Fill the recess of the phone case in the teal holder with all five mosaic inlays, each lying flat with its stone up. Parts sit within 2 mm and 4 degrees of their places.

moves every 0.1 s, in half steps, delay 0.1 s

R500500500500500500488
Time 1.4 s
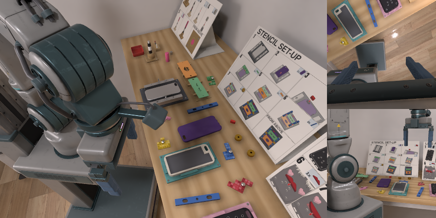C546 R472587302501600500488500401110e405507354

R501500516500494500500
R503502542500482500488
R507506572500468500500
R510512594500454500488
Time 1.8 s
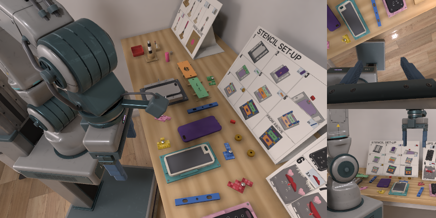C546 R473588310501600500501500400086e402507357

R510518604500444500500
R508522605500438500488
R509526600500436500500
R510532596502436500488
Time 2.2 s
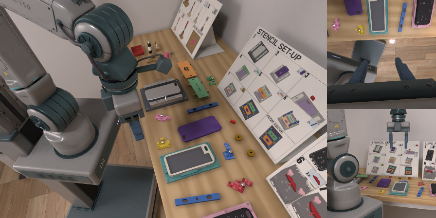C546 R475593333501600499544499410062e395507360

R510536594502434500500
R511540590502432500488
R511542588500432500500
R508546584500434500488
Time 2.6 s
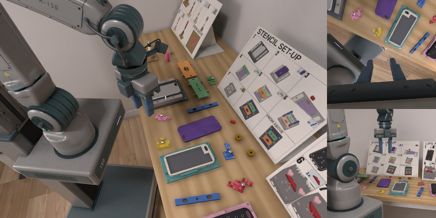C546 R476600350501600500578500437038e395507360

R506550585500432500500
R510554584502432500500
R511558581502432500500
R510562578502434500500
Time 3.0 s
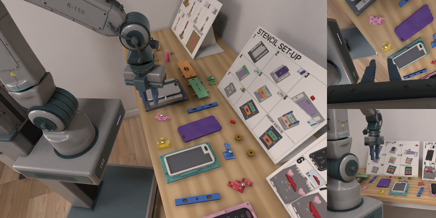C546 R477611368500600500599500483026e402507359

R508568574500434500500
R507574572500436500500
R506580568502438500500
R506586564502440500500
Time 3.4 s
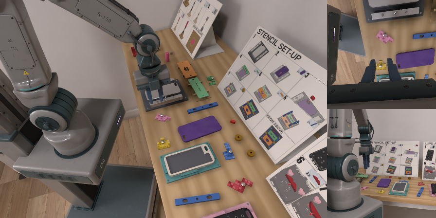C546 R478629386500600500593500537026e421508361

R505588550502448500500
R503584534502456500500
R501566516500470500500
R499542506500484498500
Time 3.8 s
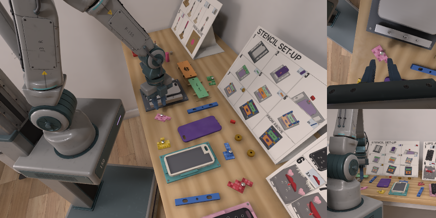C546 R479646393499600500576501565026e440514365

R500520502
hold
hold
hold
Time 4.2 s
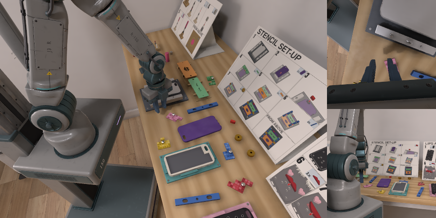C546 R479648393500600500574500567026e442515366

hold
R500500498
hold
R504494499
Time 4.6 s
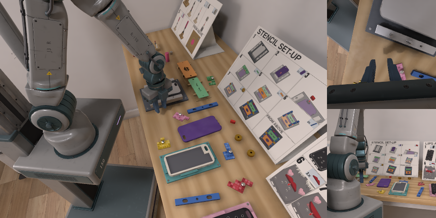C546 R479648393500600500574500567026e442515366

R508484498500502500500
R528480498500506500500
R556482494500510500500
R573502495500514502500
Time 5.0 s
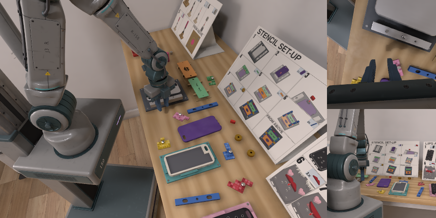C546 R483645393500600500576500565026e441515365

R573526497500516502500
R555540498500514500500
R531544500500510498500
R510540500
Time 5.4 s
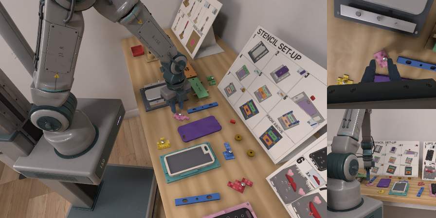C546 R497652393499600501583500556026e454522366

R502532500
R500522500
R500516498
R500512498500502500500
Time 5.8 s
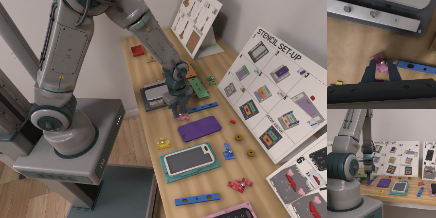C546 R497658392500600501583500555026e458525367

R500506500
R500502502
hold
R500502500
R500502500500500500474
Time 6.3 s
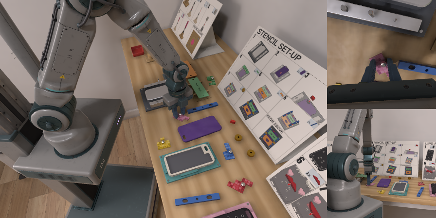C546 R497658393500600501584500555026e459525368

hold
hold
hold
R500498500
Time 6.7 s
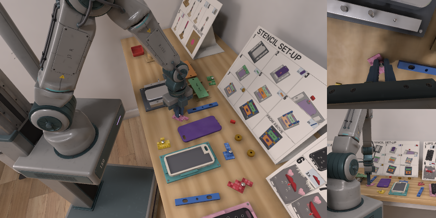C546 R497658393500600501584500555011e459525368

R498480500
R498460500
R498452500
R500456500
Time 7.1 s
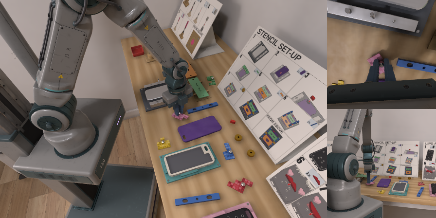C546 R497653393500600500584500555011e454522366

R500474500
hold
hold
hold
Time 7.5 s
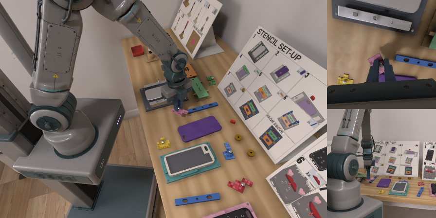C546 R497648393500600501584500555011e451520365

R500492492500508500500
R500484482500522500500
R501482459500542500500
R502486442500560500500
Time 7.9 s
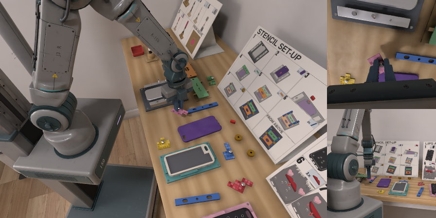C546 R497647391500600500588500548011e450519364

R505492436500570500500
R505496438500574500500
R504500440500574500500
R504500442498574500500
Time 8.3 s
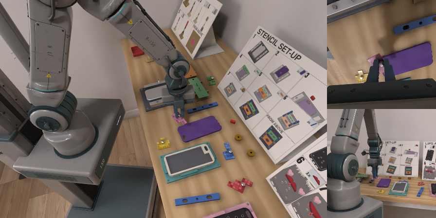C546 R499645377500600501600500494011e446517361

R502498444498574500500
R503498446500574500500
R503498446500574498500
R503500446498574500500
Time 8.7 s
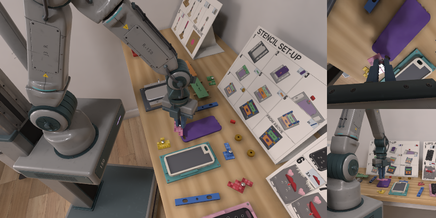C546 R500645367500600500585500448011e446517360

R503500448498574500500
R505500446500574500500
R502500440500574500500
R501502438500572500500
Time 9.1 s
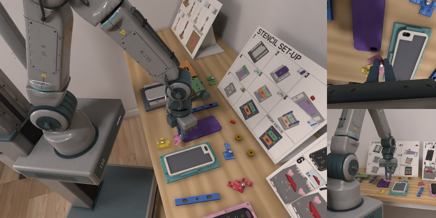C546 R501644355501600500545499411011e446517359

R502506440500566500500
R502510444498556500500
R502516461498538500500
R500522480500522500500
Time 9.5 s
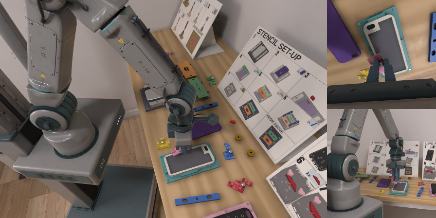C546 R502646341500600499494499400011e450519357

R498522492
R500518498500502500500
R502512500
R500508500
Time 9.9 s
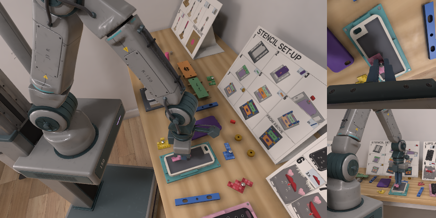C546 R502650339500600499487499401011e453521356

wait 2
R500500502
hold
R500502500
R500506498500502498500
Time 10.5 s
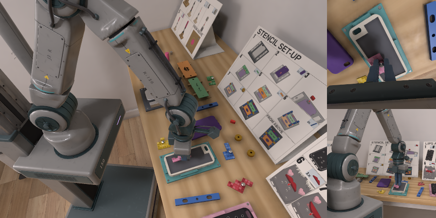C546 R502651339500600499487499401011e453521356

R500510498
R500510500500502500500
R500508500
R498504502
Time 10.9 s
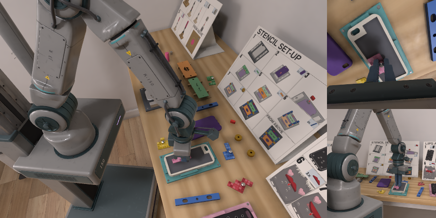C546 R502653339500600499486499401011e455522356

R498502502
R498502502
R500504500
hold
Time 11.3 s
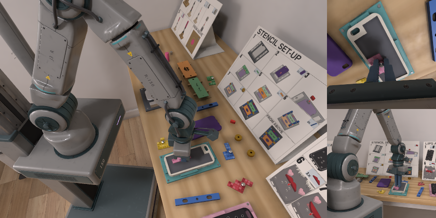C546 R502654339500600499486499401011e455522356

hold
R500502500500500500514
R500502500500500500507
hold
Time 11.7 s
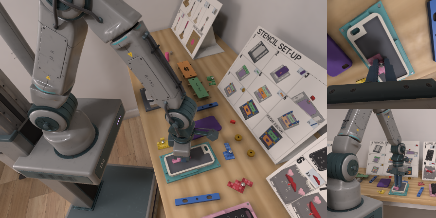C546 R502654339500600499486499401025e455522356

hold
R500500498
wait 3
R500488500
R501474504500498500508
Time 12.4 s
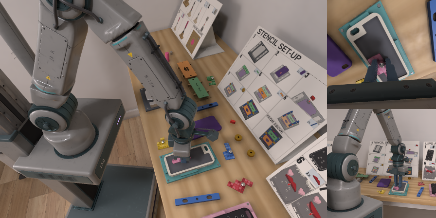C546 R502654339500600499486499401018e454522356

R510460529500484502500
R522454557501468504500e480488531
R532466581499458506500
R535482597500452508500
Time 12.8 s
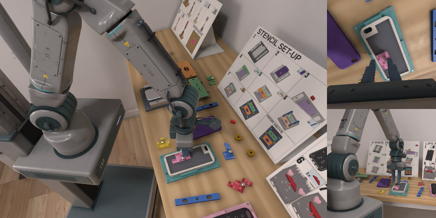C546 R504647345499600499498499400026e451519359

R533496599500448510500
R533502597498444509500
R533502595498442509500
R535500595496442509500
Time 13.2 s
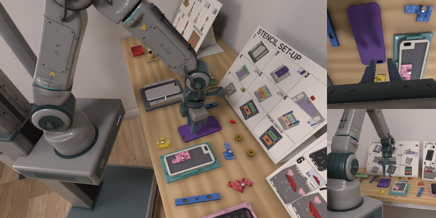C546 R512645369493600496541499409026e456523369

R536500592495442507500
R536500592495440507500
R536500591493440506500
R536500591493440506500
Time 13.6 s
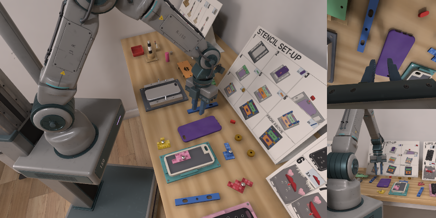C546 R519644389490599488576500435026e462530378

R536500591493440504500
R537500588493440504500
R538500590490440502500
R538500594490442500500
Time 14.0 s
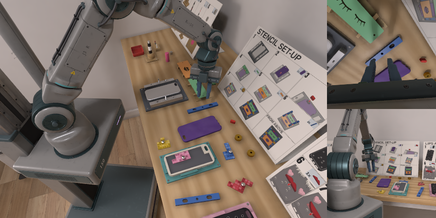C546 R526644409494597479597500475026e467538388

R537498596492444500500
R539498596492444500500
R537500598492446500500
R535502599493450497500
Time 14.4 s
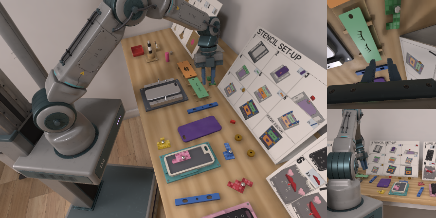C546 R533644427503596472599500512026e469546397

R533506589495458497500
R530508573495468497500
R520514545497480497500
R510518518500490498500
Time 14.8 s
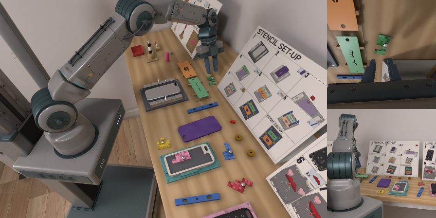C546 R540646447514594470590501544026e472561409

R504512501
hold
hold
hold
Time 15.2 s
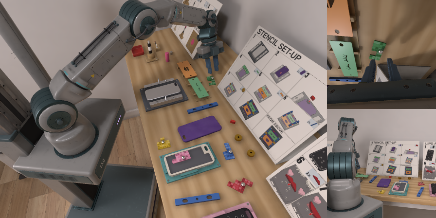C546 R541648448515594470589500546026e472562409

hold
R500516498
R500530498500502500500
R499540496
R501538496
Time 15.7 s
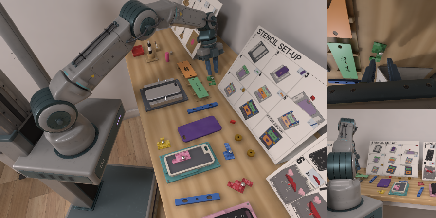C546 R541652447515594470589500545026e473564410

R501528496
R500516498
hold
hold
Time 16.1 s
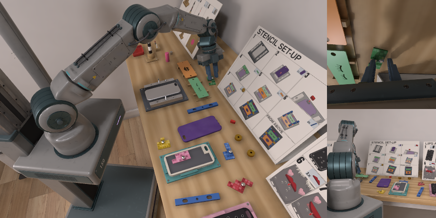C546 R541657447515594470589500545026e474566410

R500500500500500500474
hold
hold
hold
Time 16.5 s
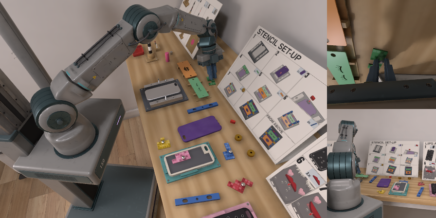C546 R541657447515594470589500545011e474566410

R500496500
R500480500
R500462498
R500452498
R500452500
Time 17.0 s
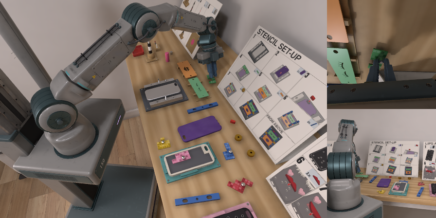C546 R541653447515594470589500545011e473564409

R500470500
hold
R500500500
hold
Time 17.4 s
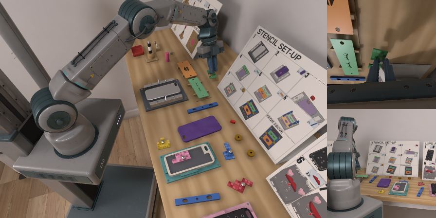C546 R541647447515594470589500545011e472561408

R500498498500502500500
R496492491500506500500
R489486478500514500500
R475484448500530500500
R463488422500546502500
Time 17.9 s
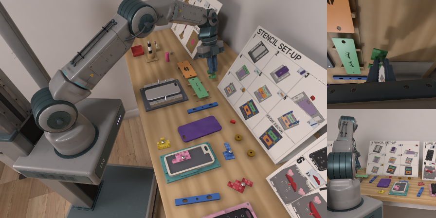C546 R539645444513594469592500538011e471557406

R453492406502556502500e482442463
R451496402502562502500e481444461
R451498404500564502500
R455502405500566502500
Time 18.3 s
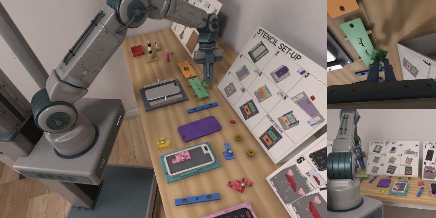C546 R530644424499595468600500497011e468545397

R458502409502568502500
R456498411502568502500
R457496415502570502500
R460498419502570500500
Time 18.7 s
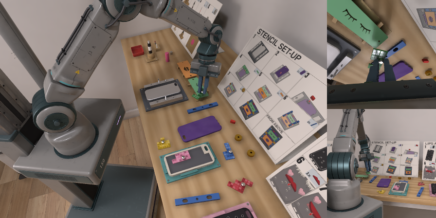C546 R523644407485595473589501455011e466539390

R461498420500570500500
R459498423502570502500
R459498425502570500500
R463500422502570500500
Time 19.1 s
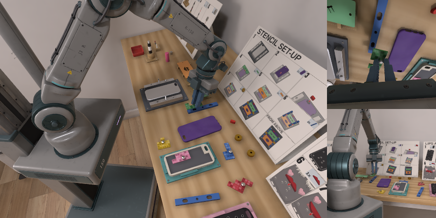C546 R515644390474595485554502416011e464532380

R463500422502568500500
R462498420500568500500
R462498418500568498500
R462500418500568498500
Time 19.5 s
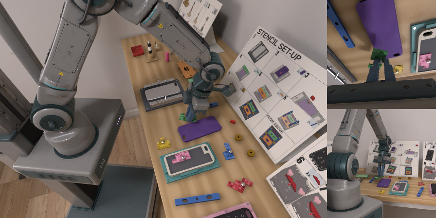C546 R506644371471596503499502400011e458525368

R459502415502566498500
R458500411500564498500
R460500406500562500500
R462502406500560500500e486490462
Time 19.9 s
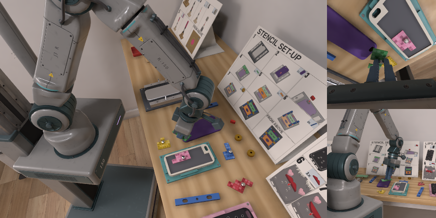C546 R498644351478596516452503412011e454521359

R466504415500550498500e489494468
R471508431498538498500
R480516453498526500500
R488522474500514500500
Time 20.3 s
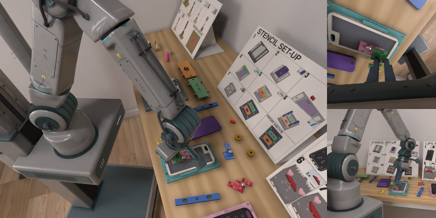C546 R491645334485596522425503434011e453521352

R496522489500506500500
R497518497
R500514500
R498510502
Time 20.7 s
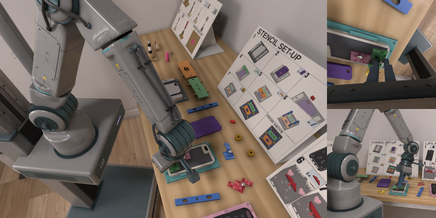C546 R490650332486596523422503438011e456523351

hold
R500502500
hold
hold
R500500502505500503500
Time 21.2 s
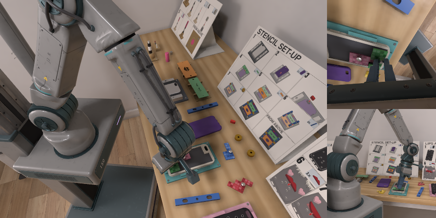C546 R490651332486596523422503437011e456523351

R500502502511500506500
R500504502514500509500
R500504502514500507500
R500504502509500504500
